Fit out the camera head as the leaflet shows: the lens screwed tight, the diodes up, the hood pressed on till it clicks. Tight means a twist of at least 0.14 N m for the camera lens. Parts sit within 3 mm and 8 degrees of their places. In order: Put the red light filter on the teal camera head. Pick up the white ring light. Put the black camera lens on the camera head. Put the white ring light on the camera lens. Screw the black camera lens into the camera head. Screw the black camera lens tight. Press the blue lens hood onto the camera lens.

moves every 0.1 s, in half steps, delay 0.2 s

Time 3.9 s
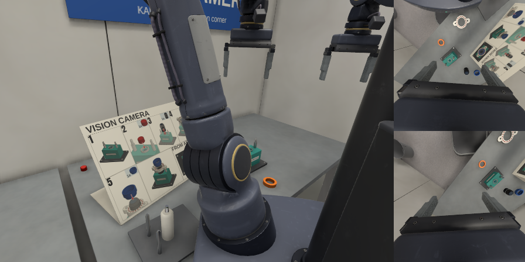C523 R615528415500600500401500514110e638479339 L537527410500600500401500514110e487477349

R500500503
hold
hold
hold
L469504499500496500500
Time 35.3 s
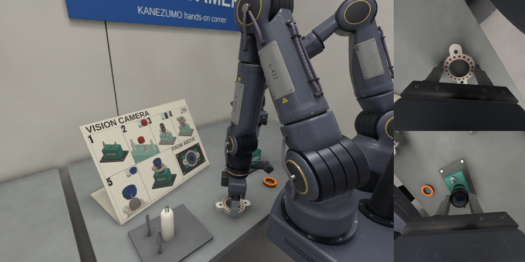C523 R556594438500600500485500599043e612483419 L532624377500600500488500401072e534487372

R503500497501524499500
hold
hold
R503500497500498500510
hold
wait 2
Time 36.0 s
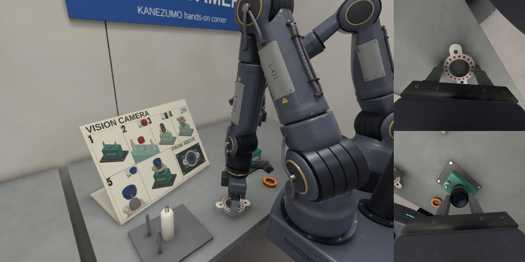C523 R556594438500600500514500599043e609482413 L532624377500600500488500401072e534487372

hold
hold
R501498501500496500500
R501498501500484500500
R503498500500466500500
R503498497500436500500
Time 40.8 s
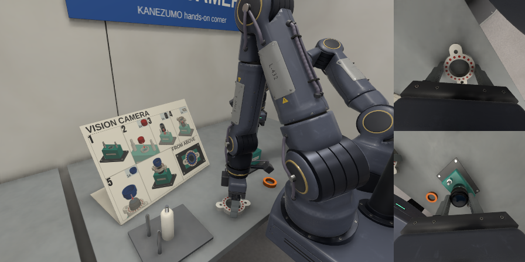C523 R556594438500600500496500600043e626510464 L532624377500600500488500401072e534487372

R501498499500592500500
R501498499500606500500
R501498499500610500500
R501498499500608500500e496478479
R501498499500608500500
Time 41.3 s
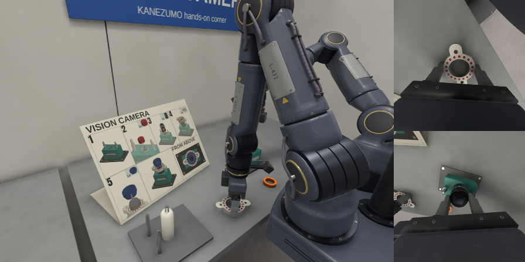C523 R556594438500600500561500579043e625505460 L532624377500600500488500401072e534487372

R503498500501608501500
R503498500501608501500
R503498500500610500500
R503498500500610500500
R503498500500608500500
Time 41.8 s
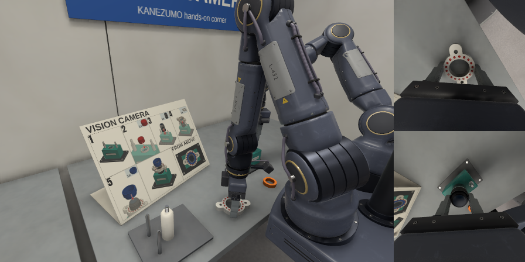C523 R556594438500600500600500493043e624498453 L532624377500600500488500401072e534487372

R503498500500608500500e492484477
R503498500500608500500
R503498500500608500500
R504498499500610500500
R504498499500606500500
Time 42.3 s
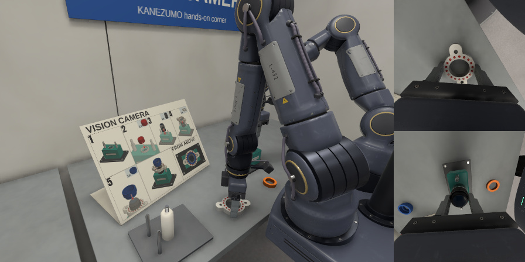C523 R556594438500600500548500412043e622493446 L532624377500600500488500401072e534487372

R504498499500608500500
R504498499500606500500
R504498499500608500500
R504498499500610500500
R504498499500608500500
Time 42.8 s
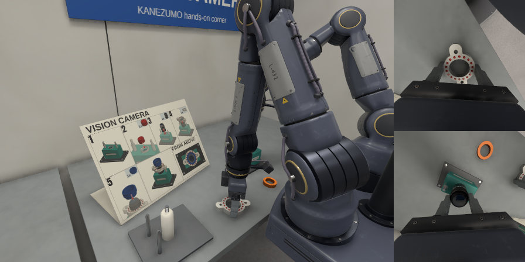C523 R556594438499600500453500412043e620488438 L532624377500600500488500401072e534487372

R503498497500606500500e491492479
R503498497500606500500
R503498497499608501500
R503498497499608501500
R503498497500606500500
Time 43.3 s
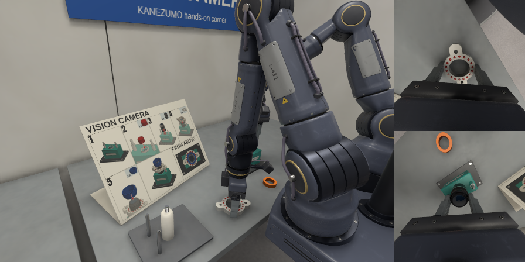C523 R556594438500600501400500491043e617486431 L532624377500600500488500401072e534487372

R503498497500606500500
R503498497500608500500
R503498497500610500500
R501498499500608500500
R501498499500608500500
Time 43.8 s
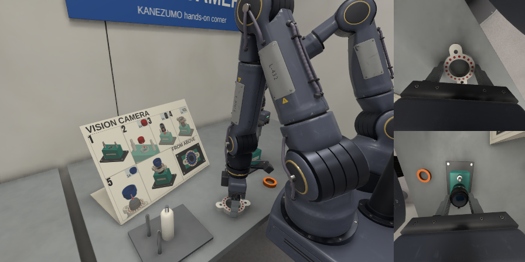C523 R556594438500600500437500578043e613483422 L532624377500600500488500401072e534487372

R501498499500602500510
R501496499500570500500e484498466
R501496499501536501500
hold
R501498499500502500500
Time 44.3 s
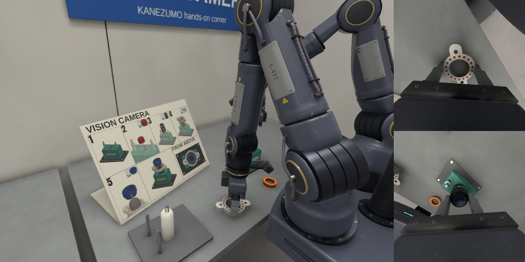C523 R556594438500600500514500599045e609482411 L532624377500600500488500401072e534487372

hold
hold
hold
hold
R503498500500484500500
R503498500500464500500
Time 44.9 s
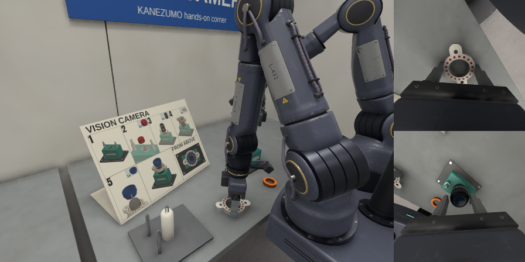C523 R556594438500600500515500599053e608483411 L532624377500600500488500401072e534487372

R503498500500434500500
R501498499500408500500
R501498499500396500500
R501498499500394500500
R503500500500394500500
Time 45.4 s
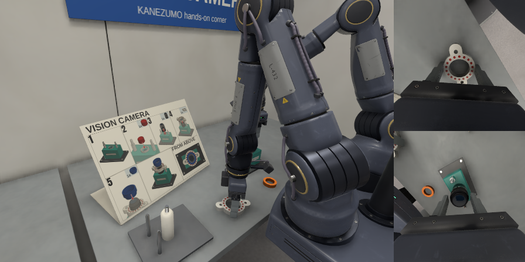C523 R556594438500600500461500592053e611483416 L532624377500600500488500401072e534487372

R503500500500390500500
R501498499500392500500
R501498499500394500500
R501498499500392500500
R501500499500394500500
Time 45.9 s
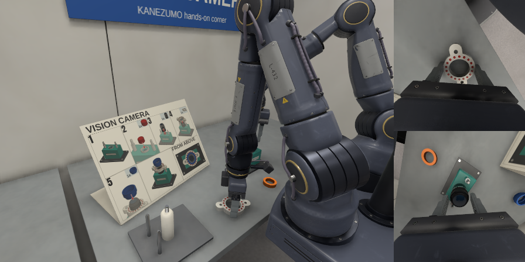C523 R556593438500600500400500509053e615484426 L532624377500600500488500401072e534487372

R501500499500394500500
R501500499500390500500
R501498499500390500500
R501498499500392500500
R503498500500394500500
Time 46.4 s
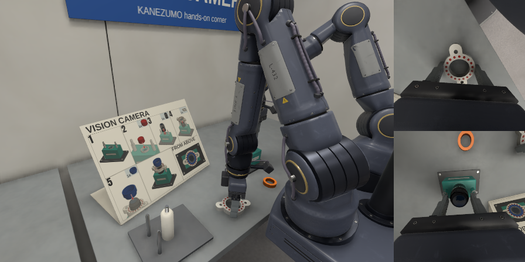C523 R556593438500600500437500422053e618487434 L532624377500600500488500401072e534487372

R503500500500390500500
R501500499501394499500
R501500499501394499500
R501498499500392500500
R503498497500392500500e513522534
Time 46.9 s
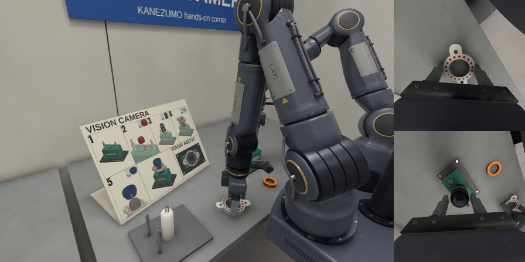C523 R556594438500600500530500405053e621490442 L532624377500600500488500401072e534487372

R503500497500390500500
R501500499500392500500
R500498500500394500500
R501498499500394500500
R501500499500394500500
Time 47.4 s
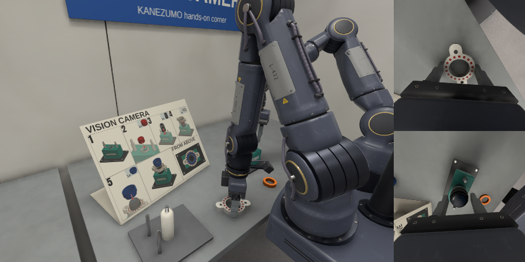C523 R556593438500600500593500464053e623495448 L532624377500600500488500401072e534487372

R501500499500394500500
R501500499500392500500
R501498499500392500500
R501500499500390500500
R501498499500392500500
